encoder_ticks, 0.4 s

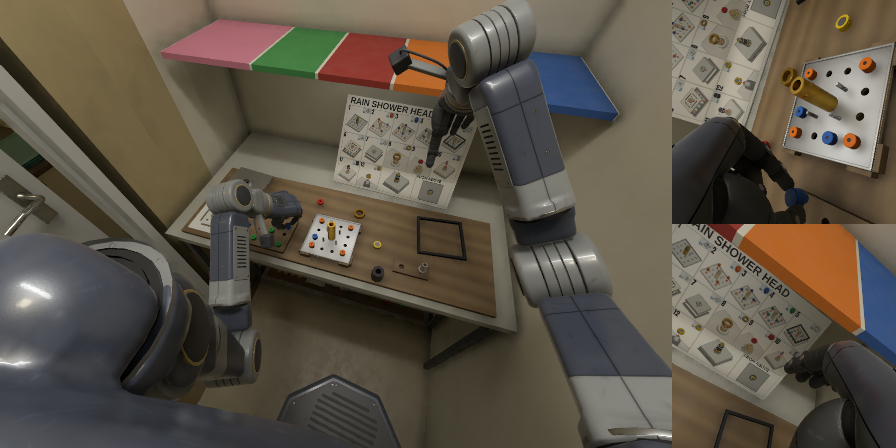R joints -8 76 -36 71 19 -107 40, 592 17 372, 0 0 -100, 100 0 0, 96, tips 15 -12 123, 21 106 124, 4 106 125, -13 107 122, -28 104 102. L joints 38 12 -10 105 28 -87 -62, 459 327 108, 14 22 -97, -82 57 1, 6, tips 15 -31 124, 16 -59 125, 6 -44 68, -10 -41 60, -21 -40 54. Torso joints 655. Camera 103 30 689, 56 24 -80, 39 -92 0
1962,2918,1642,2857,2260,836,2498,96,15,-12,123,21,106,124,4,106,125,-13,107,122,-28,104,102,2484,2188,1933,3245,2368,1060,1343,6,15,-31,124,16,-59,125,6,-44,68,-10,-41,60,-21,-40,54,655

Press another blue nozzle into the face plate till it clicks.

1962,2918,1642,2857,2260,836,2498,96,15,-12,123,21,106,124,4,106,125,-13,107,122,-28,104,102,2391,2228,1882,3258,2311,1068,1490,0,16,-34,123,16,-56,124,6,-44,67,-10,-41,60,-21,-40,54,655
